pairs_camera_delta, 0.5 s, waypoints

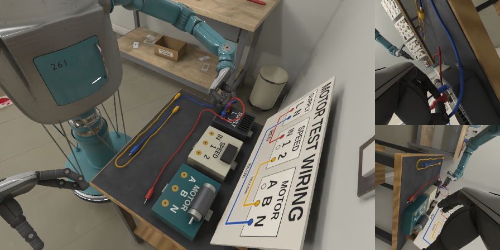R -244 169 401, 77 59 23, 35 -70 62, 96, tips 15 -12 123, 21 106 124, 4 106 125. L 147 -62 729, 45 85 -26, 87 -36 33, 1, tips 17 -33 107, 18 -55 110, 7 -45 63. Base. Camera 579, 7 -63 -77

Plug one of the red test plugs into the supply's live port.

R: position x=+0 y=+0 z=+0 thumb thumb_x=+0 thumb_y=+0 thumb_z=+0 index index_x=+0 index_y=+0 index_z=+0 middle middle_x=+0 middle_y=+0 middle_z=+0 | L: position x=+0 y=+9 z=+12 grip=-1 thumb thumb_x=+2 thumb_y=-11 thumb_z=-6 index index_x=+3 index_y=+13 index_z=-8 middle middle_x=+0 middle_y=+0 middle_z=+0 | base forward=+0 left=+0 turn_left=+0.0
